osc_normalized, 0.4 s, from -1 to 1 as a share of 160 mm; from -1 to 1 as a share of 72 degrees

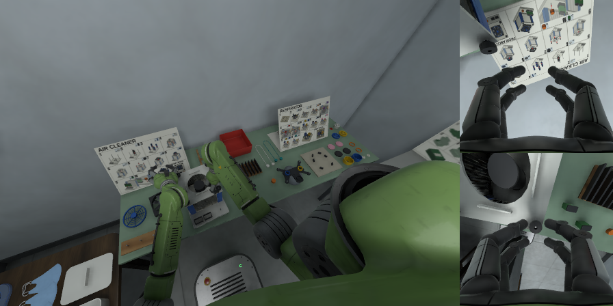R 447 -100 197, 0 0 -100, 33 -94 0, 26, tips 18 -21 146, 18 21 146, -18 21 146, -18 -21 146. L 586 132 251, 87 22 -44, -5 93 37, 36, tips 19 26 147, 18 -26 147, -18 -26 147, -18 25 146. Base. Head -21 52. Camera 103 -27 888, 58 -22 -78, -35 -94 0

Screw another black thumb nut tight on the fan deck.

[0.000, 0.000, 0.000, 0.000, 0.000, 0.000, 0.59, 0.000, 0.000, 0.000, 0.000, 0.000, 0.000, 0.000, 0.000, 0.000, 0.000, 0.000, 0.000, 0.010, -0.073, -0.048, -0.354, 0.110, 0.278, 0.43, 0.000, 0.000, 0.000, 0.000, 0.000, 0.000, 0.000, 0.000, 0.000, 0.000, 0.000, 0.000, 0.000, 0.000, 0.000, 0.000, 0.000]
